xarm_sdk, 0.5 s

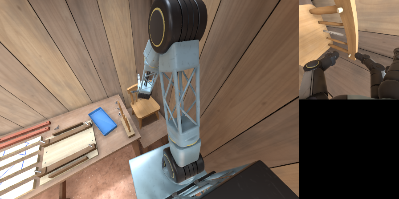R 719 -41 537, 81 -23 -54, 53 -10 84, 46, tips 0 -42 176, 30 124 156, 0 27 178, -30 124 156. Camera 14 174 1161, 63 -25 -73, -37 -93 0
arm.set_servo_cartesian([718.6, -41.1, 537.1, 122.8, 2.4, 75.4])
arm.set_gripper_position(257)
arm.move_thumb(0.0, -42.2, 176.2)
arm.move_index(30.3, 124.5, 156.5)
arm.move_middle(0.0, 27.2, 178.1)
arm.move_ring(-30.3, 124.5, 156.5)

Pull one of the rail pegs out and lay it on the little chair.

arm.set_servo_cartesian([758.1, -124.9, 485.6, 106.8, -6.3, 53.9])
arm.set_gripper_position(184)
arm.move_thumb(0.0, -31.3, 176.2)
arm.move_index(30.3, 124.2, 156.8)
arm.move_middle(0.0, 24.2, 178.0)
arm.move_ring(-30.3, 124.2, 156.8)
